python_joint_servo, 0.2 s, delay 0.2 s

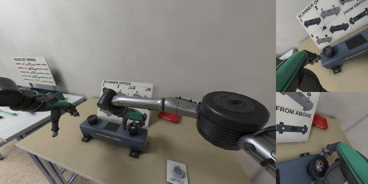R joints 106 -6 -97 70 -109 110 -51, 513 73 123, 0 0 -100, 55 -83 0, 70, tips 15 4 124, 23 90 126, 6 89 125, -9 40 66, -21 39 60. L joints 59 99 -38 127 82 -66 34, 442 354 194, 0 0 -100, -100 0 0, 96, tips 15 12 123, 21 -106 124, 4 -106 125, -13 -107 122, -28 -104 102. Torso joints 230. Base. Camera 158 9 476, 91 10 -40, 10 -100 -1
right.servo_j([1.843, -0.113, -1.694, 1.230, -1.894, 1.914, -0.892])
right.gripper.move(0.070)
right.move_thumb(0.015, 0.004, 0.124)
right.move_index(0.023, 0.090, 0.126)
right.move_middle(0.006, 0.089, 0.125)
right.move_ring(-0.009, 0.040, 0.066)
right.move_little(-0.021, 0.039, 0.060)
left.servo_j([1.030, 1.723, -0.664, 2.210, 1.437, -1.148, 0.600])
left.gripper.move(0.096)
left.move_thumb(0.015, 0.012, 0.123)
left.move_index(0.021, -0.106, 0.124)
left.move_middle(0.004, -0.106, 0.125)
left.move_ring(-0.013, -0.107, 0.122)
left.move_little(-0.028, -0.104, 0.102)
torso.move(0.230)
base.move(0.000, 0.000, 0.000)

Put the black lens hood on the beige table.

right.servo_j([1.843, -0.111, -1.695, 1.228, -1.895, 1.911, -0.897])
right.gripper.move(0.053)
right.move_thumb(0.015, 0.014, 0.124)
right.move_index(0.023, 0.082, 0.126)
right.move_middle(0.006, 0.080, 0.125)
right.move_little(-0.021, 0.039, 0.059)
